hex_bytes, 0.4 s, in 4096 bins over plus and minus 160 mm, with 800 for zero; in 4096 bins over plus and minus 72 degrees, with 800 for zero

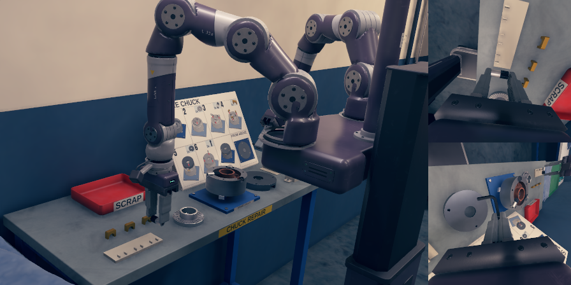R 193 472 1481, -47 71 -52, -48 -71 -53, 5. L -106 540 1056, 1 100 0, -75 0 66, 38. Base. Camera 616, 2 30 95, 100 -7 0

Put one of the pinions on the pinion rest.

800803802800800800FFF8AF807935800800800A93800800800
